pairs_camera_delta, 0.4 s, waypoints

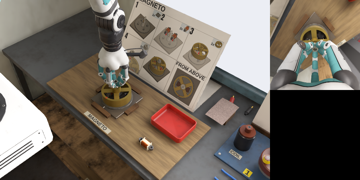R -70 -32 1029, 1 71 71, -81 42 -41, 16, tips 0 -16 147, 15 -5 147, 9 13 146, -9 13 148, -15 -5 147. Camera 817, -1 -70 -71

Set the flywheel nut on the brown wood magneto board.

position x=+1 y=-6 z=-6 grip=-15 thumb thumb_x=+0 thumb_y=+7 thumb_z=-3 index index_x=-7 index_y=+1 index_z=-3 middle middle_x=-6 middle_y=-5 middle_z=-4 ring ring_x=+6 ring_y=-9 ring_z=-5 little little_x=+8 little_y=+4 little_z=-5
